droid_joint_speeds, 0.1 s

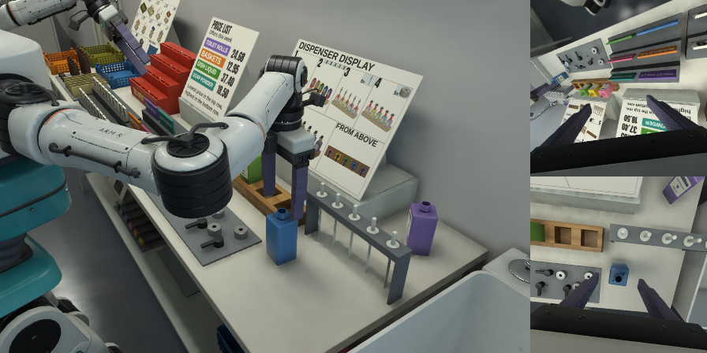R joints 83 84 -76 104 -89 97 39, 387 -463 965, 0 0 -100, -32 -95 0, 90. L joints 91 55 -73 91 -68 74 -164, 540 174 1090, 21 -60 -77, 41 77 -48, 128. Torso joints 365. Base. Camera -177 -895 1445, 66 55 -51, 64 -77 0

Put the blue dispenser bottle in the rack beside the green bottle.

[-0.05, 0.01, -0.03, 0.00, -0.02, -0.07, 0.00, 0.32, 0.00, 0.00, 0.00, 0.00, 0.00, 0.00, 0.00, 0.00, 0.000, 0.000, 0.000, 0.00]
